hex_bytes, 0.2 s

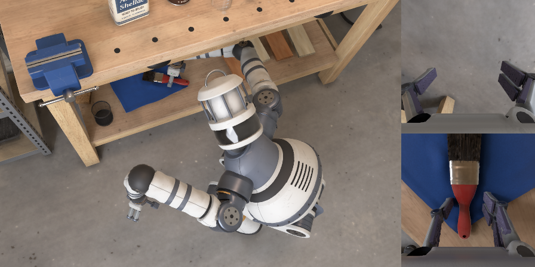R -8 1643 929, -13 99 4, 14 -3 99, 62. L -119 1684 333, 0 100 0, -39 0 -92, 120. Camera 1664, 7 93 37, 100 -8 0

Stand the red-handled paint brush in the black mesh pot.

6E48347E28008008007BC800800800800800800000
